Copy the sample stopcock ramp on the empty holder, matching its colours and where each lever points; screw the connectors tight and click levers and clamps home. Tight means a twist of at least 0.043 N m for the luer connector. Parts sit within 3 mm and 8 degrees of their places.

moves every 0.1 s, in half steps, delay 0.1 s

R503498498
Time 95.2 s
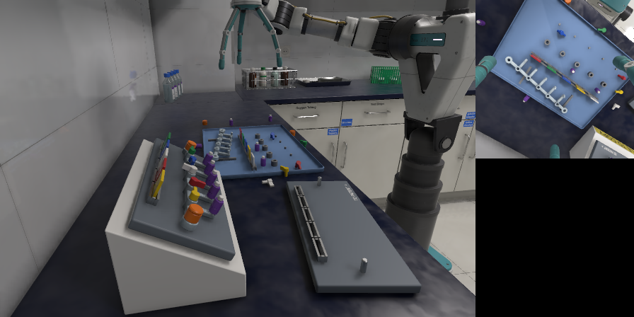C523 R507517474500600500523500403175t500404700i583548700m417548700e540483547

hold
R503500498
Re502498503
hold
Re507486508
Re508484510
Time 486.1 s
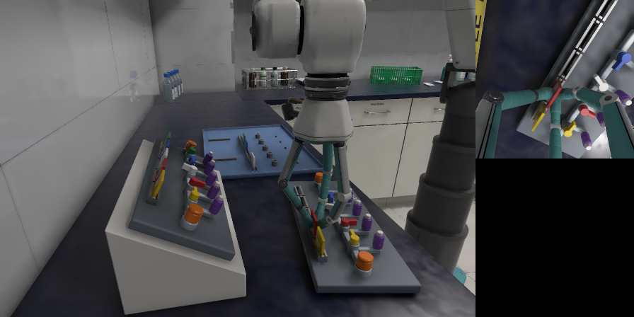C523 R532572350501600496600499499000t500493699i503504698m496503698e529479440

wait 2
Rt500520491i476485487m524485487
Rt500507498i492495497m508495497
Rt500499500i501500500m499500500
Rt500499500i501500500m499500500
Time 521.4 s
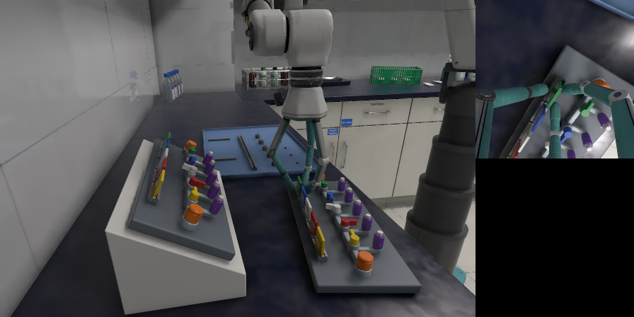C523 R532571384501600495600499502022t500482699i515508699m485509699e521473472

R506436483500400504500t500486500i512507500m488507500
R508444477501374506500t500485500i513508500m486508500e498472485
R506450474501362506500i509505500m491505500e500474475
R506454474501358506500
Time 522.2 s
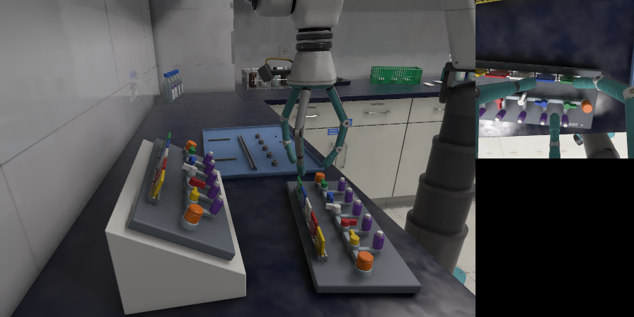C523 R533555377501600497527503596059t500464699i531518699m469518699e521466466

R508458473500354504500e503482476
R508458473500356504500e503480476
R506458474500356504500e503480480
R507458476502354503500e503484477
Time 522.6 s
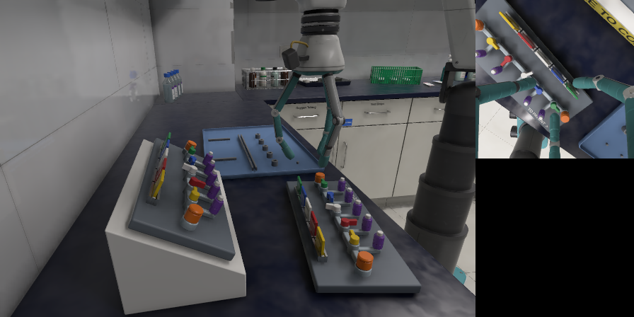C523 R534549373501600497452503588059t500464699i531518699m469518699e521463462

R509456475502354503500e504484475
R507458476502354503500e504486475
R508458473502354503500e504486479
R507458476501354502500e504484475
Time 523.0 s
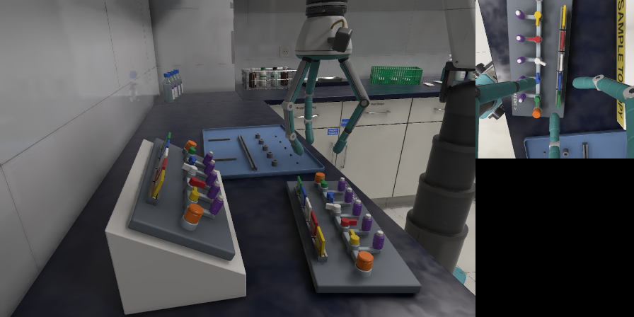C523 R535543369500600498404501529059t500464699i531518699m469518699e522460457

R508458473501356502500e504484475
R509458475501356502500
R507458476501360502500
R506464478501376502500
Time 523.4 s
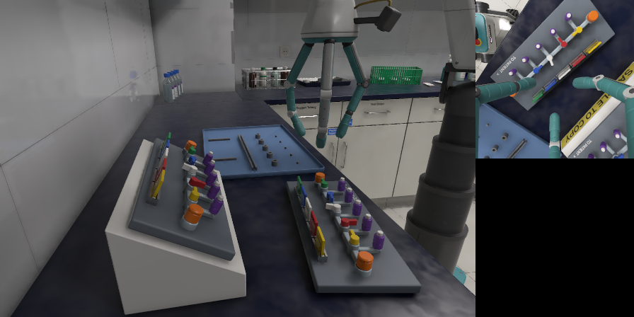C523 R535537365500600499411500455059t500464699i531518699m469518699e523458453

R506470483501396502500
R505480488501432502500
R503488494500462500500
hold
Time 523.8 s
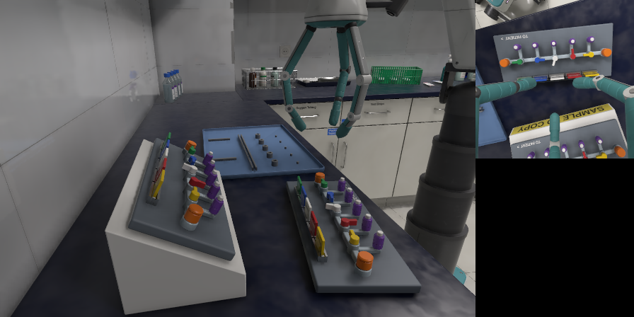C523 R536533363500600500446500416059t500464699i531518699m469518699e524457451

hold
hold
hold
R497520490500506500500t500497500i503502500m497502500
